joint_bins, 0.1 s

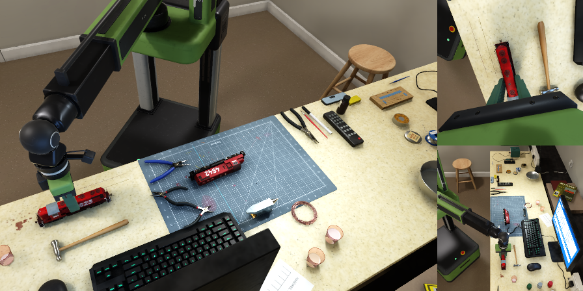R joints -8 187 0 -90 53, 750 97 42, 0 0 -100, 70 71 0, 27. Torso joints 558. Camera 1092 561 829, -64 -15 -75, -30 95 7

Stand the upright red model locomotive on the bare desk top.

128 128 128 128 128 128 128
